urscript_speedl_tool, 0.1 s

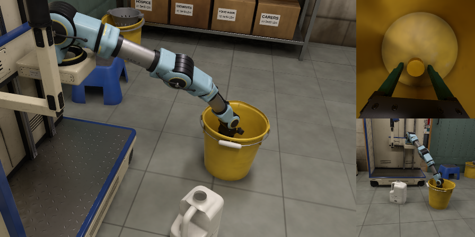R 258 1020 1115, 0 100 -1, 41 0 -91, 66. Camera 1041, 3 58 82, 100 -6 0

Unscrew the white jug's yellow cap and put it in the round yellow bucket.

speedl(in_tool([-0.001, -0.001, -0.069, 0.00, 0.00, 0.00]), a=5)
rq_move(46)
